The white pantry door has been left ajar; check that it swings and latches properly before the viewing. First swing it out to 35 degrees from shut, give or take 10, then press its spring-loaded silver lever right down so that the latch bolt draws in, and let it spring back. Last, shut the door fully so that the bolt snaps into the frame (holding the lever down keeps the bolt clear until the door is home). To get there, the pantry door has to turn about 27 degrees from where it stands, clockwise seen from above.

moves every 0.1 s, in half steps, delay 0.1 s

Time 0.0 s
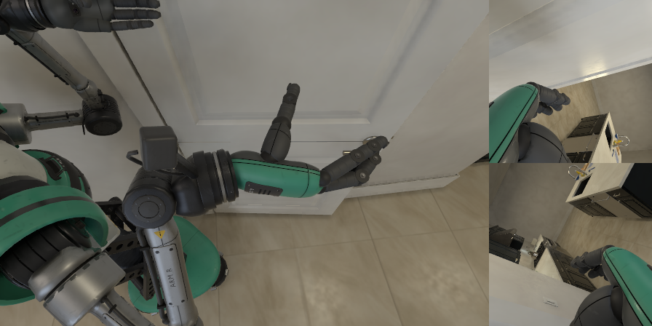C560 R521557297563495578577520439096t515488623i521606624m504606625r487607622l472604602e464623226 L447545351585487449447465422096t515512623i521394624m504394625r487393622l472396602e385627368

hold
R503502505501496494500t500501500i500499500r500496500l500497501 L506510493498500500500e493510504
R507506512501492486500t500513503i500493502m500496500r500494500l500496502 L517526482497500497500e482524514
R515510522501488480500t500502501i500498501m500497500r500498500l500499501 L529546474495500495500e468536527
R525512531501484471500t500503501i500496501m500495500r500497500l500500501 L537562468493500494500e457538539
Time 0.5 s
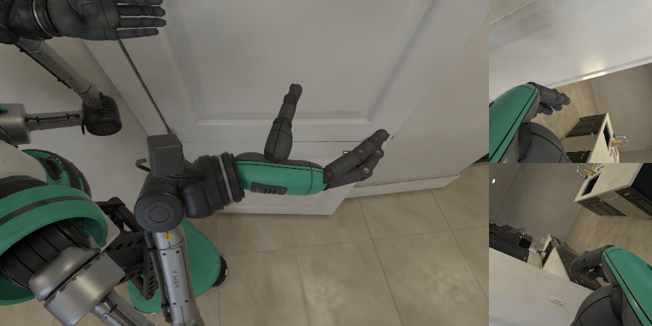C560 R522557299559490580581515443094t515494625i521602625m504604625r487602622l472601604e463626227 L450549349585485449447465423096t515512623i521394624m504394625r487393622l472396602e384629370

R534512535500484467500t500500499i500497500m500495500r500497500 L537570466494500492500e449534547
R540512537498484467500t500509502i500495501m500498500r500495500l500495502 L533574467492500492500e445528548
R544510538496486466500t500522502i500490502m500496501r500496500 L528580470492502492500e445522546
R494498499500502502500t500501500i500499500m500499500 L497498503500500500500
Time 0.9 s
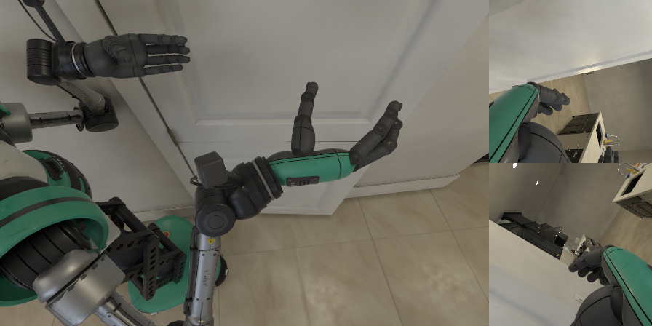C560 R531560307543478587588491454081t515502626i521596627m504600625r488598622l472596607e458635228 L457561342584479450446464424096t515512623i521394624m504394625r487393622l472396602e374637378

Rt500512500i500494500m500495500
Rt501523498i499488500m500491499 L496498501
Rt502539494i499480500m500487499
Rt502532493i499482499m500489499
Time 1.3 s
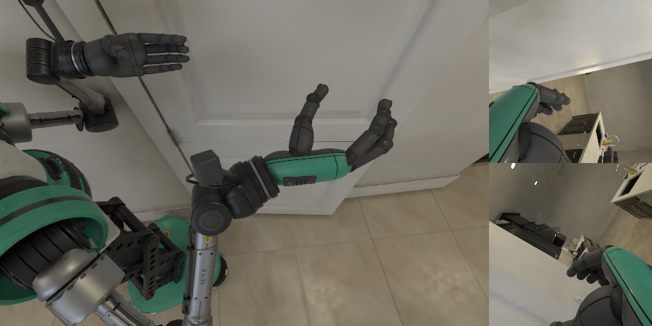C560 R528559305548481586587497451055t515519626i521586627m504593625r488597622l473594607e459634227 L456561342584479450446464424096t515512623i521394624m504394625r487393622l472396602e374637378

R501500502t499480500i501501499m500493501r500486500l500497501
Rt498467503i501512499m500502501r500492500
Rt499463502i501519499m500509500r500500499l500502499
Rt500479499i500515499m500512500r500509500l499507497
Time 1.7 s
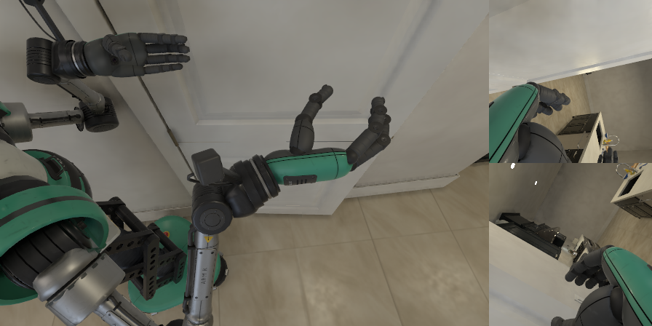C560 R528559306548481586587497451058t515512625i521584626m504586626r488588622l473589609e459634228 L457561342584479450446464424096t515512623i521394624m504394625r487393622l472396602e374637378

Rr500508500l499507497
Rl499506497
Rl499505498 L500500502
Le504510484
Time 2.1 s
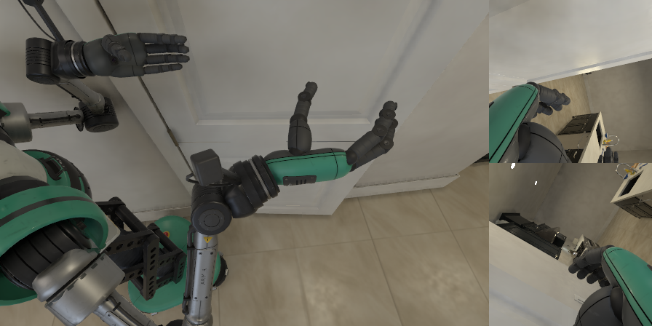C560 R528559306548481586587497451084t515497624i521596625m504596626r487597622l473593608e459634227 L457561342584479450445464424096t515512623i521394624m504394625r487393622l472396602e374637378

R500498500 Le512522462
Le516526444
Le514524446
hold
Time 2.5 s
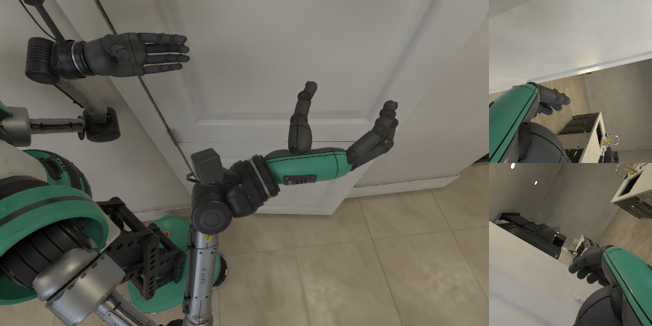C560 R528559306548481586587497451084t515497624i521596625m504596626r487597622l472596607e459634227 L457561342584479450445464425096t515512623i521394624m504394625r487393622l472396602e376640370

L500500500
hold
hold
hold
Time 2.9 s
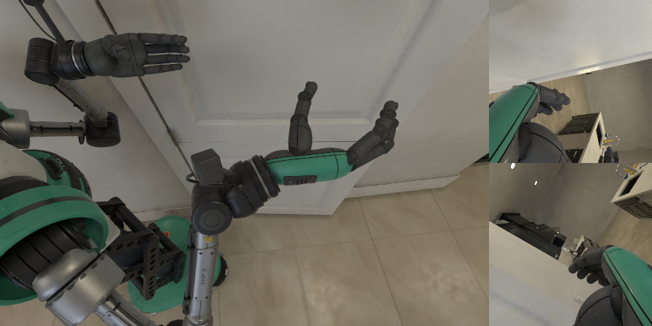C560 R528559306548481586587497451084t515497624i521596625m504596626r487597622l472596607e459634227 L457561342584479450445464424096t515512623i521394624m504394625r487393622l472396602e377642367

R510500511498496493500t500502500i500498500m500498500r500498500l499500500 L522508485493504494500e493502511
R521502522495492486500t500507501i500496501m500499500r500497500l500499501 L547516469488510489500e486502523
R533504533492490482500t500503500i500497500m500498500r500498500 L565530456484516483500e481506526
R539502541489488477500t500506501i500496501r500497500l500498501 L574542451481518479500e478508523
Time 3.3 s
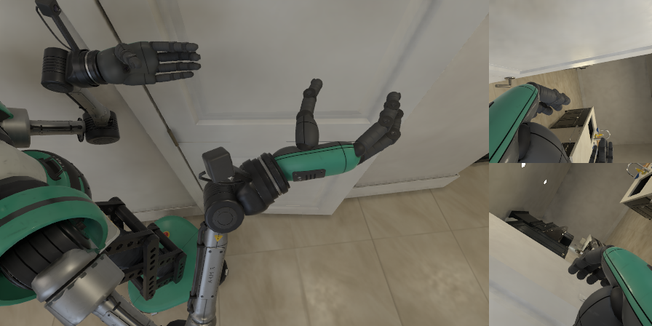C560 R531559309543480588589490455079t515501625i521593626m504595626r487595622l472595607e459634227 L463563338580471447440463429096t515512623i521394624m504394625r487393622l472396602e376642369

R541504541488488474500t500518500i500491500m500495500 L570556452479520476500e477512519
R540504537486488472500t500502500i500498500r500496500l500498501 L554564456480522474500e475518510
R537508534486490472500t500500499m500499500 L536582464480520474500e468536498
R535508534486490474500t500503500i500497500m500496500r500497500l500498501 L518594471480518474500e458554477
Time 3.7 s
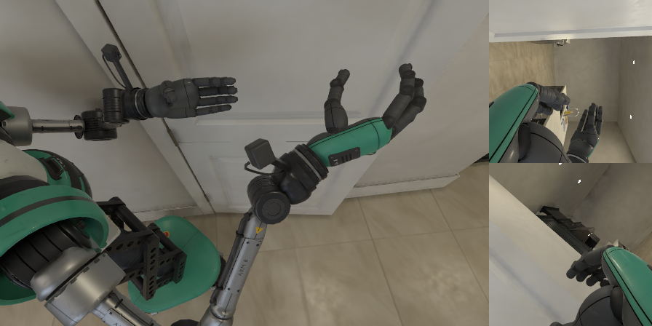C560 R540560318531481593588468465064t515510625i521588626m504591626r488591622l472593608e462629228 L477575328564449443424466445096t515512623i521394624m504394625r487393622l472396602e371645373

R533510531486492474500t500498500i500499500m500497500r500498500 L494604482483516477500e442574450
R534510529484492473500t500499500m500498500r500497500l500498501 L473606493486514480500e429582431
R534512527484494475500i500500499m500498500l500498501 L458604502490508483500e419576428
R529510524483494477500 L453592507493504486500e423558437
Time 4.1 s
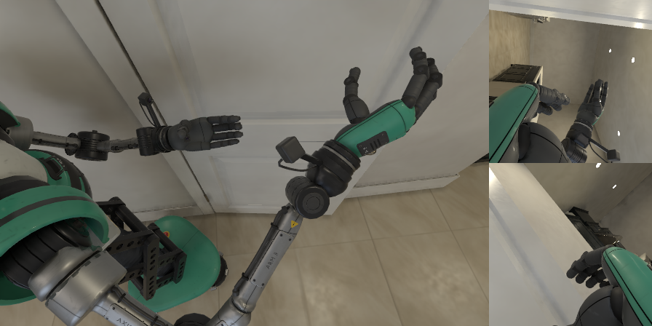C560 R547563325521488597582448476065t515508625i521587626m504588626r488588622l472591609e467624230 L474597325549433444414473457096t515512623i521394624m504394625r487393622l472396602e359659363

R517506515489496485500i500499500 L469554507496502491500
L489518503
hold
hold
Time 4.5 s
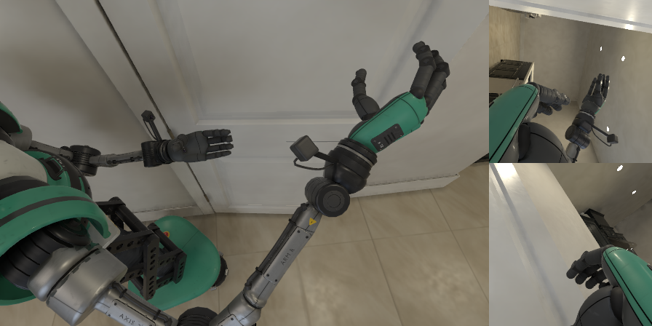C560 R550565328518492598577439481065t515507625i521586626m504587626r488587622l472588609e469621233 L468606326544429445412477459096t515512623i521394624m504394625r487393622l472396602e348667354

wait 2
L500498502
hold
L501498502
hold
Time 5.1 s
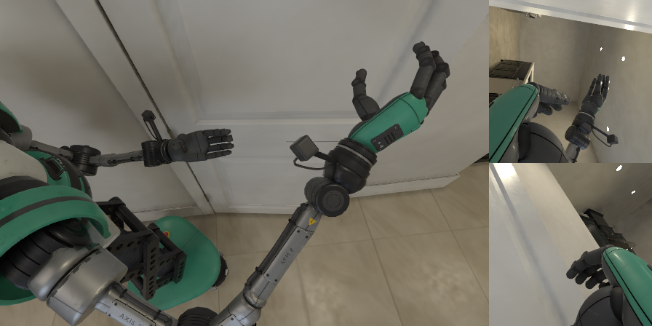C560 R550565328518492598577439481065t515507625i521586626m504587626r488587622l472588609e469621233 L468606326544429445412477459096t515512623i521394624m504394625r487393622l472396602e349667354

hold
hold
R512504509492498490500r500498500l500499500 L493520504506498500500
R526512519485496480500t500508500i500496500m500497500r500496500l500497500 L485544511513496497500
R530514522480496474500t500501500i500498500m500498500r500498500l500501500 L479564517517494496500e460510504
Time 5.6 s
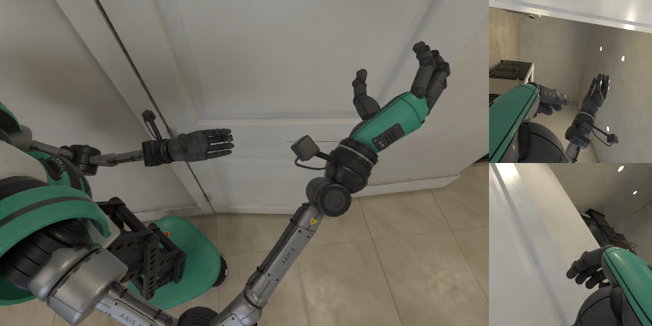C560 R552565329517495598574435484065t515507625i521586626m504587626r488586622l473587610e471619235 L467609327544430444412479457096t515512623i521394624m504394625r487393622l472396602e346668354

R528514521480496474500t500504500i500498500r500497500l500499499 L474576520520494493500e456510510
R524514518479498476500t501518498i500490499m500493499r500498500l499500498 L470580521523492491500e453508513
R523516516477498478500t500503500i500496500m500495500r500496500l500501499 L466578522525490492500
R521514516476498480500t500508499i500494500m500496500l499499498 L460574521527488492500
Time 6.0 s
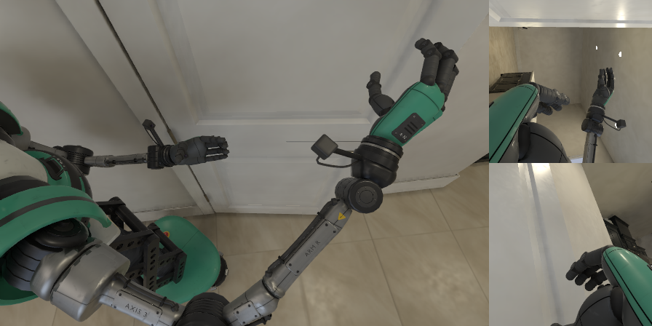C560 R557569334514506599562422496054t515514625i521582625m504584625r488583622l473584611e474616239 L463624331545437437414489451096t515512623i521394624m504394625r487393622l472396602e338669356

R519514515476498480500t499494500i500501500m500498500r500497500l500498499 L456570520527488490500
R517514515476498480500r500498500 L454564519527488490500
R517514515476498480500t500498500i501500500m500497500r500497500l500498500 L452556519527488490500
R515514514476500482500i500499500l500498500 L448546518525488490500
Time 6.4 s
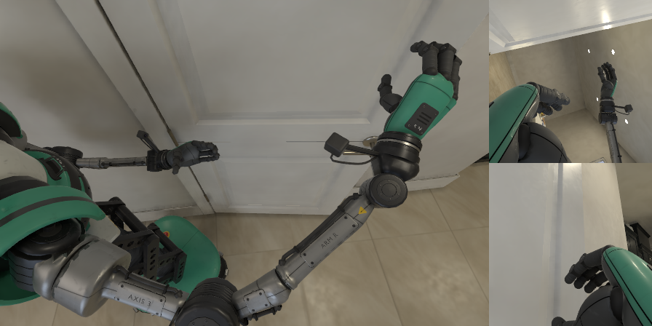C560 R562573337514523596547413514047t515516624i521578625m504579625r488580622l473581609e478610247 L452642335548449428420507441096t515512623i521394624m504394625r487393622l472396602e325671356

R513512514474500481500t500502500i500498500m500498500r500498500l500497500 L444536517525486490500
R512510511474498481500t500504500i500498500r500498500 L440526516525484490500
R507510512473498483500t501513498i500494499m500497499r500497500l500497500 L436520515525484492500
R505510514473500485500t500500501i500499500m500499500r500497500 L431514512523484491500
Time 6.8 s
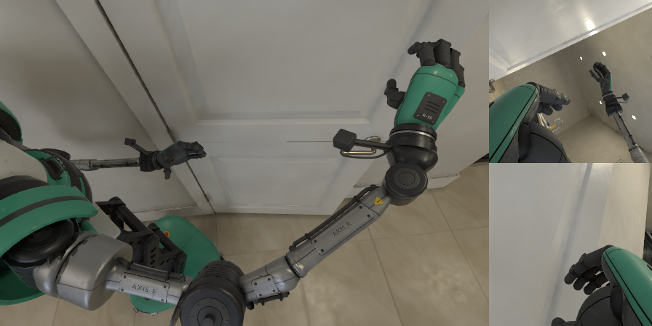C560 R565577340517537591535411530044t515518624i521576625m504577625r488577622l473579609e480607252 L441649339552459425427523436096t515512623i521394624m504394625r487393622l472396602e316671354

R505508514473500485500t501509499i500494500m500496500l500498500 L425508512521482491500e431490470
R503508513473498485500t499496501i500500501m500499501 L418508512520480493500e423484460
R501508513473498485500m500498500r500499500 L415510512518478494500
R500506515470498486500i500502500 L417524512513480497500
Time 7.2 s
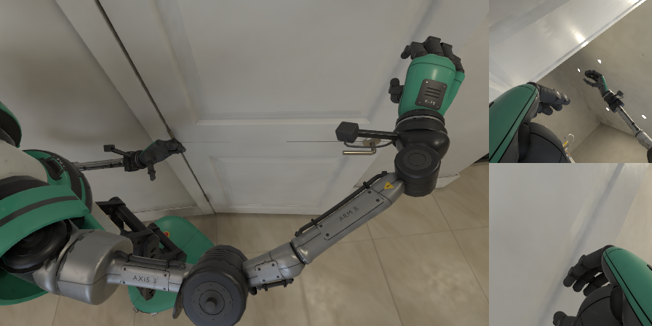C560 R566580343522553582525416548032t516525624i521571625m504573625r488575622l473576609e481602257 L425652342561469427438538431096t515512623i521394624m504394625r487393622l472396602e300668348

R499506514470498486500 L424542514508480500500
R496504516470496488500t500499500 L438558515504482501500
R496504516470496488500 L453572515499486504500
R496502516472498489500 L467580515497488505500
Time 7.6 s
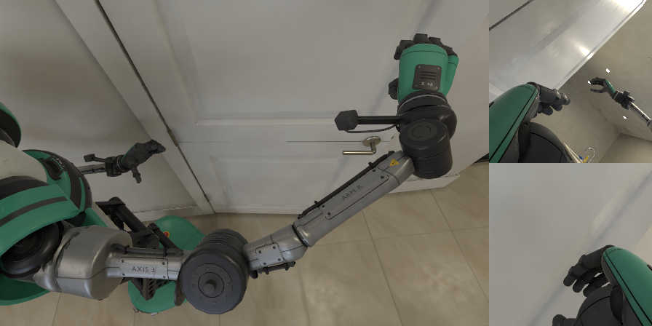C560 R566582345526568569515427566038t515521624i521573625m504573625r488574622l473576609e482597262 L409661345572475436449544426096t515512623i521394624m504394625r487393622l472396602e286662339

R494502517469498490500 L476584515495490505500
R490500516469496492500 L480586515495492505500e519510482
R489496518471496493500 L484586515495494505500
R490496516475496494500 L491572512495496505500
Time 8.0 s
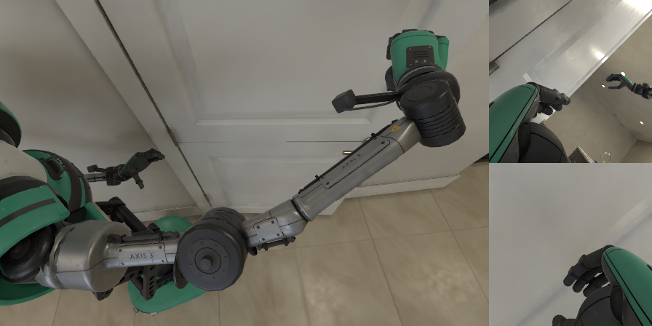C560 R564583348530579553508443581038t515520624i521573625m504573625r488574622l473576609e482590269 L403679349578476442454540421096t515512623i521394624m504394625r487393622l472396602e287663334

R491496512479496495500 L494554509495496503500
L497530505
L500510500500500502500
R500500498
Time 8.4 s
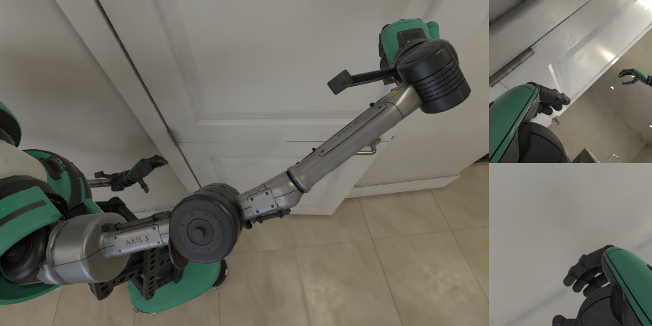C560 R563582351532585541504455589038t515520624i521573625m504573625r488574622l473576609e480584276 L401691351580476446455536418096t515512623i521394624m504394625r487393622l472396602e291665334

hold
hold
L500500500
R500510502e500510500 L500510500e501510496
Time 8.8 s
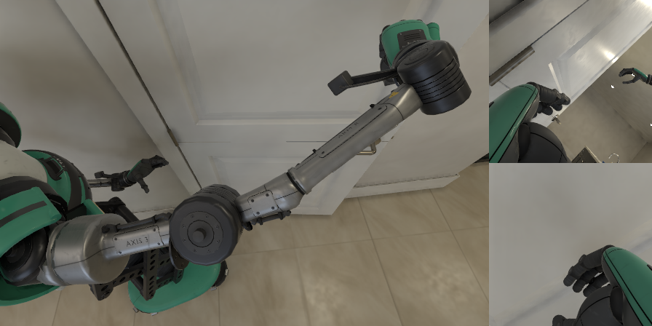C560 R563582350532585542504455589038t515520624i521573625m504573625r488574622l473576609e481584275 L402692351580476445455536418096t515512623i521394624m504394625r487393622l472396602e291665334

R500524500e502526500 L500524500e501524496
R500532498e502534499 L500530500e498532500
R500522500e502526499 L501522502e498524501
Le498510501
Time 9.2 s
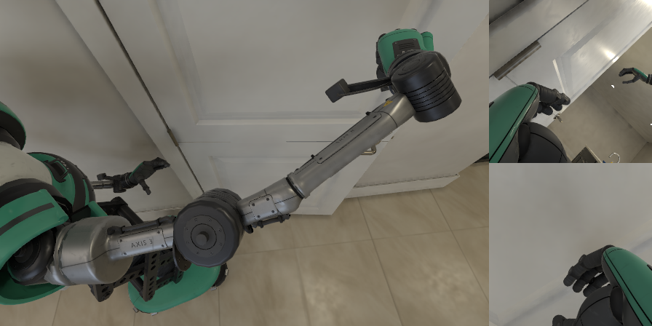C560 R563587350532585542504455589038t515520624i521573625m504573625r488574622l473576609e481589275 L401696351580476445455536418096t515512623i521394624m504394625r487393622l472396602e292669334

hold
hold
hold
hold
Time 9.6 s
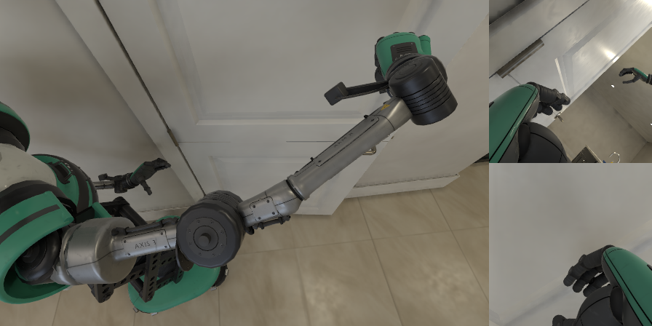C560 R563588351532585542504455589038t515520624i521573625m504573625r488574622l473576609e481590275 L402697351580476445455536418096t515512623i521394624m504394625r487393622l472396602e291671334

hold
R500506500 L500506500
R500512500e500514498 L498510500e500510500
R500510500e500512500 L500508500e498512500
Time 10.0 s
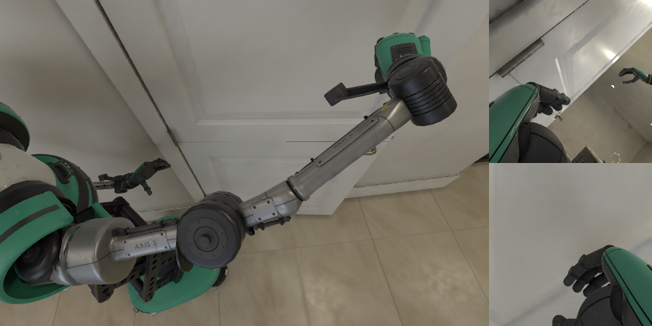C560 R563588351532585542504455589038t515520624i521573625m504573625r488574622l473576609e481591275 L402698351580476445455536418096t515512623i521394624m504394625r487393622l472396602e292671334

Re500506502 L500504500
hold
R498498500
hold
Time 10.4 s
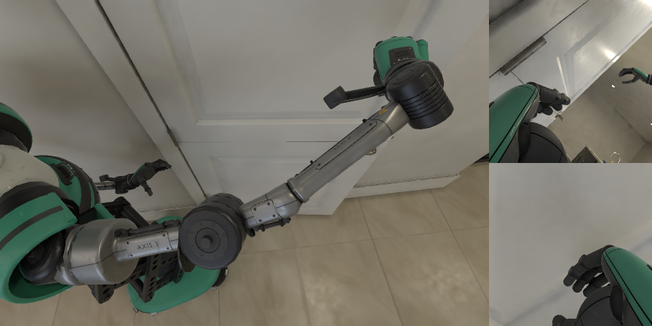C560 R563590351532585542504455589038t515520624i521573625m504573625r488574622l473576609e481592275 L402699351580476445455536418096t515512623i521394624m504394625r487393622l472396602e291672334

hold
E498504
E495513
E492520
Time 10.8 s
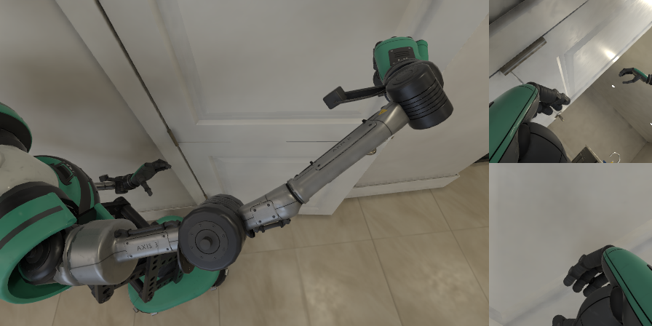C560 R563590350532585542504455589038t515520624i521573625m504573625r488574622l473576609e481592275 L401699351580476445455536418096t515512623i521394624m504394625r487393622l472396602e291672334

E493517
hold
hold
hold
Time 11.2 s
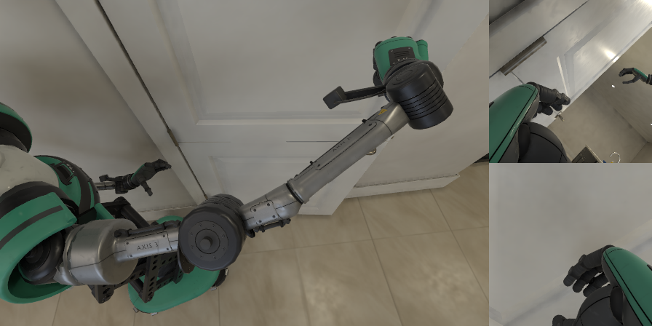C560 R563590351532585542504455589038t515520624i521573625m504573625r488574622l473576609e481592275 L401699351580476445455536418096t515512623i521394624m504394625r487393622l472396602e291672334

hold
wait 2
R500506502498500498500 L506476499496500499500
R499514504498502498500 L515452499491500496500
R499520506497502495500 L520430500485500495500
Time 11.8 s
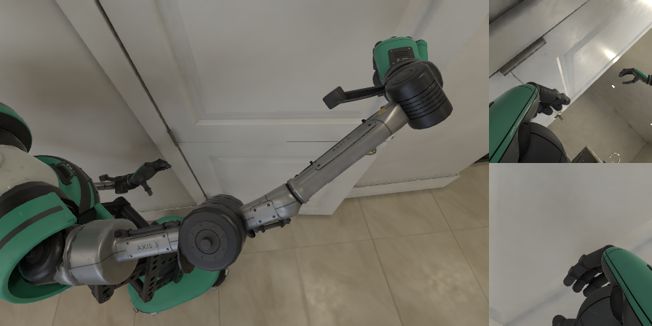C560 R563590351532585541504455589038t515520624i521573625m504573625r488574622l473576609e481593274 L402697351580475446455535418096t515512623i521394624m504394625r487393622l472396602e291672334

R499524506497502495500 L527416500483502494500
R496526507497502495500 L527410500481502492500
R498526508497504495500 L527412500481502492500
R498526508497504495500 L527412500481502494500
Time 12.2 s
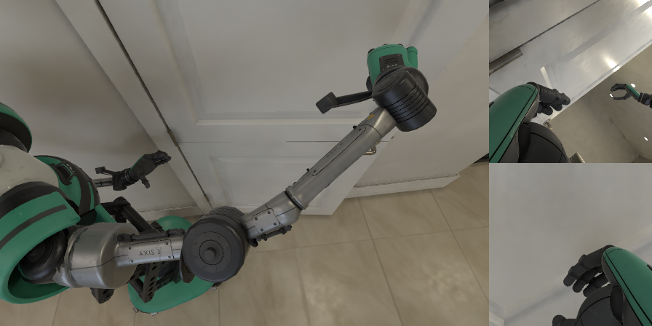C560 R562595352536585539504457590038t515520624i521573625m504573625r488574622l473576609e482597270 L407679351578465448456527415096t515512623i521394624m504394625r487393622l472396602e288670332

R497526505497502495500 L527410500481500494500e504500482
R496524507497502493500 L527410500481500492500e511504480
R498524508 L527412500483500492500e514506485
R499522506499502496500 L522424501485500495500e515506489
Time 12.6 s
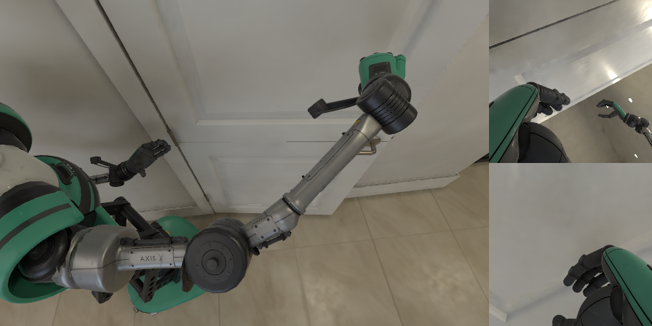C560 R562601354540584536504459591038t515520624i521573625m504573625r488574622l473576609e483600267 L413659351575454453456517412096t515512623i521394624m504394625r487393622l472396602e289671330

R497518505 L516442501489500495500e512504490
L508470502e507502495
L502490500498500500500e502500498
Le500500498
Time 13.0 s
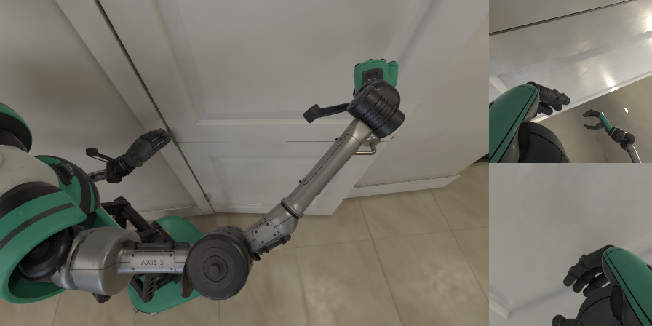C560 R562604355542583535505459591038t515520624i521573625m504573625r488574622l473576609e483602265 L417647351574448457456511411096t515512623i521394624m504394625r487393622l472396602e292671328

hold
R500500500
R500504500 L500504500
R500512500498500500500e502516502 L500512500e497512512
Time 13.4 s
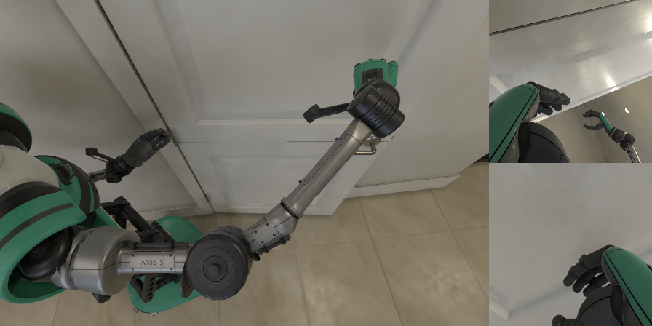C560 R562604355542583535505459591038t515520624i521573625m504573625r488574622l473576609e483602265 L417646351574447457456511411096t515512623i521394624m504394625r487393622l472396602e292671328

R500520500e502528502 L500520500e496524520
R500530502e503536503 L500528500e496532518
R502532502e504540501 L500532502e497536514
R502542500e504546499 L500540500e497540516
